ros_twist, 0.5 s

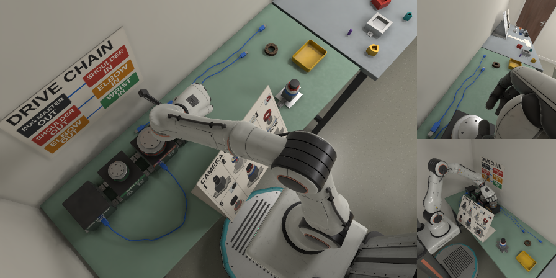R 637 -120 191, 29 -10 -95, -21 -98 4, 12, tips 24 43 155, 25 91 157, 9 61 105, -14 57 94, -30 55 84. Base. Camera 271 252 1245, 20 -27 -94, -82 -57 -1

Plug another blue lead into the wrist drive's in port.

twist: {linear: {x: 0.000, y: -0.001, z: 0.000}, angular: {x: 0.00, y: 0.00, z: 0.00}}
gripper: {position: 0.011}
thumb: {thumb_x: 0.000, thumb_y: 0.000, thumb_z: 0.000}
index: {index_x: 0.000, index_y: 0.000, index_z: 0.000}
middle: {middle_x: 0.000, middle_y: 0.000, middle_z: 0.000}
ring: {ring_x: 0.000, ring_y: 0.000, ring_z: 0.000}
little: {little_x: 0.000, little_y: 0.000, little_z: 0.000}
cmd_vel: {linear: {x: 0.062, y: -0.233}, angular: {z: 0.001}}
